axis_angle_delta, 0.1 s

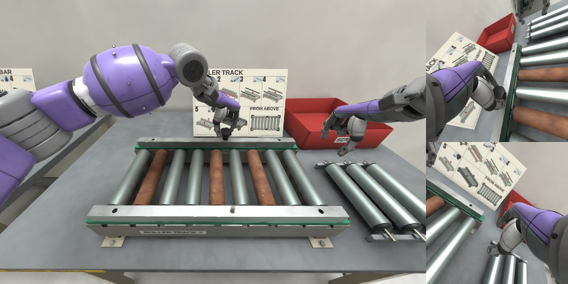R 500 -324 964, 0 0 -100, 100 1 0, 35, tips 15 12 124, 14 81 125, 6 44 74, -10 40 66. L 575 -41 951, -1 0 -100, -59 81 0, 21, tips 15 -22 124, 15 -71 125, 6 -45 63, -10 -43 56. Base. Head 0 39. Camera 202 0 1207, 78 0 -63, 0 -100 0

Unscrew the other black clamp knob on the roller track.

right gripper: 3.5; thumb: 0.0 0.0 0.0; index: 0.0 0.1 0.0; middle: 0.0 0.0 0.0; ring: 0.0 0.1 0.0
left position: 0.0 0.0 0.0; rotation: 0.00 0.00 1.00 10.6; gripper: 0.6; thumb: 0.1 -1.0 -0.2; index: 0.1 1.1 -0.2; middle: 0.0 0.0 0.0; ring: 0.0 0.0 0.0
base: 0.0 0.0 0.0
